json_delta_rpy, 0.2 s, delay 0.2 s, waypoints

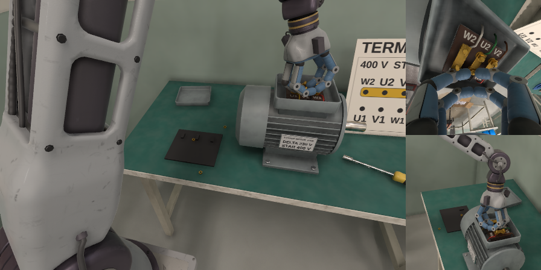R 790 -337 230, -12 -32 -94, 51 -83 21, 6, tips 18 -11 131, 18 11 131, -18 7 130, -18 -7 130. Base. Camera 275 -214 535, 70 23 -68, 25 -96 -7

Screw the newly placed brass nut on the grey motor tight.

{"arm": {"position": {"x": -0.1, "y": -0.3, "z": -0.4}, "rotation": {"roll": -0.1, "pitch": 0.0, "yaw": 0.1}, "grip": 0.12, "thumb": {"thumb_x": 0.0, "thumb_y": -5.4, "thumb_z": -0.2}, "index": {"index_x": 0.0, "index_y": 3.5, "index_z": 0.0}, "middle": {"middle_x": 0.0, "middle_y": 3.1, "middle_z": -0.1}, "ring": {"ring_x": 0.0, "ring_y": -3.1, "ring_z": -0.1}}, "base": {"forward": 0.1, "left": 0.0, "turn_left": 0.0}}
